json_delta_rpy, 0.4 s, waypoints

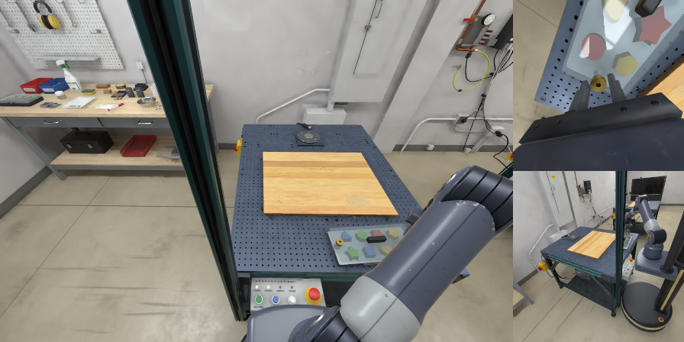R 412 -452 70, 0 0 -100, 66 75 0, 36. Base. Head 0 43. Camera 24 152 776, 73 0 -68, 0 -100 0

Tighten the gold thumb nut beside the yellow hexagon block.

{"arm": {"position": {"x": -0.3, "y": -0.1, "z": -0.2}, "rotation": {"roll": 0.1, "pitch": 0.0, "yaw": 50.9}}, "base": {"forward": 0.1, "left": 0.0, "turn_left": 0.0}}
